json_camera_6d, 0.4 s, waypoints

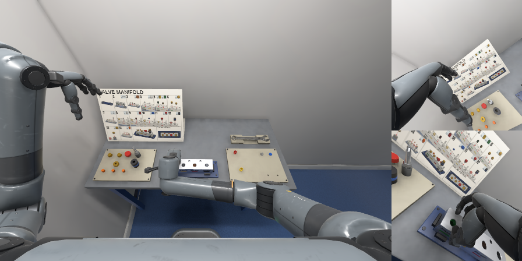R -115 171 744, 0 63 78, 0 -78 63, 16, tips 17 24 107, 26 69 109, 6 44 75, -13 40 67. L -355 -91 474, 0 62 78, 0 78 -62, 96, tips 17 13 122, 29 -106 123, 6 -107 125, -18 -107 121. Base. Head 0 52. Camera 752, 0 -62 -78
{"right": {"position": [-0.115, 0.171, 0.744], "rotation": [-1.000, 0.004, 0.000, -0.003, -0.780, 0.625], "gripper": 0.016, "thumb": [0.017, 0.024, 0.107], "index": [0.026, 0.069, 0.109], "middle": [0.006, 0.044, 0.075], "ring": [-0.013, 0.040, 0.067]}, "left": {"position": [-0.355, -0.091, 0.474], "rotation": [1.000, 0.000, 0.000, 0.000, 0.783, -0.622], "gripper": 0.096, "thumb": [0.017, 0.013, 0.122], "index": [0.029, -0.106, 0.123], "middle": [0.006, -0.107, 0.125], "ring": [-0.018, -0.107, 0.121]}, "base": [0.000, 0.000, 0.000], "head": [0.000, 0.900]}

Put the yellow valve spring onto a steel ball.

{"right": {"position": [0.034, 0.165, 0.733], "rotation": [-1.000, 0.004, 0.000, -0.003, -0.780, 0.626], "gripper": 0.016, "thumb": [0.017, 0.023, 0.107], "index": [0.026, 0.069, 0.109], "middle": [0.006, 0.044, 0.075], "ring": [-0.013, 0.040, 0.066]}, "left": {"position": [-0.355, -0.091, 0.474], "rotation": [1.000, 0.000, 0.000, 0.000, 0.783, -0.622], "gripper": 0.096, "thumb": [0.017, 0.013, 0.122], "index": [0.029, -0.106, 0.123], "middle": [0.006, -0.107, 0.125], "ring": [-0.018, -0.107, 0.121]}, "base": [0.000, 0.000, 0.000], "head": [0.002, 0.900]}
